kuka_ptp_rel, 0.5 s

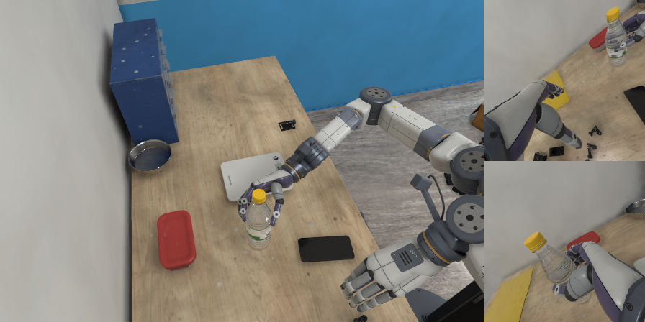R joints 60 78 -56 113 -117 25 -80, 608 -282 174, 43 82 -38, 88 -47 0, 55, tips 15 14 124, 21 83 125, 4 84 125, -13 83 122, -28 80 109. L joints 117 14 -79 106 -97 101 -89, 450 -43 255, 0 0 -100, -100 0 0, 96, tips 15 12 123, 21 -106 124, 4 -106 125, -13 -107 122, -28 -104 102. Torso joints 618. Base. Camera 737 128 890, -14 -64 -76, -96 26 -4

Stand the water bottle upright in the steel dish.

R: PTP_REL {A1 0.05, A2 -0.16, A3 0.01, A4 -0.01, A5 -0.17, A6 0.17, A7 0.10}
R: GRIP(40.2)
L: PTP_REL {A1 -0.06, A2 0.16, A3 0.00, A4 0.06, A5 -0.02, A6 -0.06, A7 -0.07}
SET_base({forward -6.5, left -138.4, turn_left 5.59})
